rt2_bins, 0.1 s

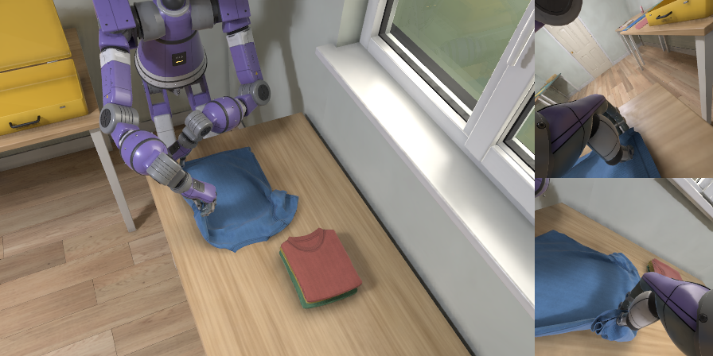R 616 -107 900, -3 -8 -100, 30 95 -9, 0, tips 15 41 125, 22 50 126, 8 50 126, -12 47 121. L 368 -139 815, 0 0 -100, -5 100 0, 24, tips 15 -27 123, 21 -66 125, 4 -66 125, -12 -67 122. Base. Camera 1406 -272 2013, -57 27 -77, 39 92 3

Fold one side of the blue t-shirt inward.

0 128 128 128 128 128 128 254 128 128 128 128 128 128 128 128 128 128 128 128 128 129 128 128 128 128 205 128 127 128 128 129 128 128 129 128 128 129 128 128 128 128
